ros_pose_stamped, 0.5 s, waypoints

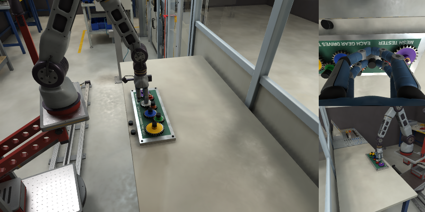R 647 -107 909, 0 0 -100, 22 98 0, 0, tips 19 -6 143, 18 5 142, -18 15 146, -18 -16 146. Base. Camera 358 -970 1548, 33 73 -60, 91 -41 0
pose: {position: {x: 0.6471, y: -0.1069, z: 0.9086}, orientation: {x: 0.109, y: 0.994, z: -0.001, w: 0.002}}
gripper: {position: 0.0000}
thumb: {thumb_x: 0.0187, thumb_y: -0.0063, thumb_z: 0.1434}
index: {index_x: 0.0184, index_y: 0.0046, index_z: 0.1422}
middle: {middle_x: -0.0184, middle_y: 0.0154, middle_z: 0.1463}
ring: {ring_x: -0.0184, ring_y: -0.0161, ring_z: 0.1464}
base: {forward: 0.0000, left: 0.0000, turn_left: 0.000}

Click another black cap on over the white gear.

pose: {position: {x: 0.6462, y: -0.1065, z: 0.9001}, orientation: {x: 0.108, y: 0.994, z: 0.000, w: 0.001}}
thumb: {thumb_x: 0.0187, thumb_y: 0.0026, thumb_z: 0.1388}
index: {index_x: 0.0184, index_y: -0.0088, index_z: 0.1354}
middle: {middle_x: -0.0184, middle_y: -0.0100, middle_z: 0.1338}
ring: {ring_x: -0.0184, ring_y: 0.0110, ring_z: 0.1339}
base: {forward: 0.0001, left: 0.0002, turn_left: 0.000}
